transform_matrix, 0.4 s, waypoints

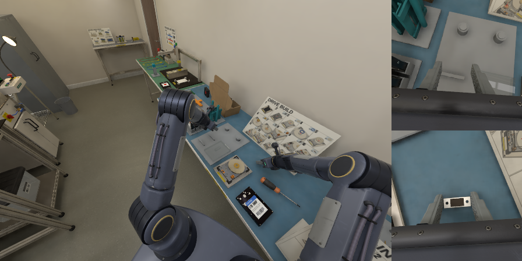R 626 -108 16, 38 38 -84, 71 -71 0, 47. L 652 247 126, 61 -22 -77, -34 -94 0, 50. Camera 44 40 736, 61 34 -71, 49 -87 0
right matrix: 0.592 0.709 0.384 0.626 0.597 -0.705 0.382 -0.108 0.542 0.003 -0.840 0.016; gripper: 0.047
left matrix: 0.718 -0.343 0.605 0.652 -0.263 -0.939 -0.221 0.247 0.644 -0.001 -0.765 0.126; gripper: 0.050

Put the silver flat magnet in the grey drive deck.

right matrix: 0.593 0.709 0.382 0.626 0.598 -0.705 0.381 -0.108 0.540 0.003 -0.842 0.013; gripper: 0.062
left matrix: 0.718 -0.343 0.605 0.652 -0.263 -0.939 -0.221 0.247 0.644 -0.001 -0.765 0.127
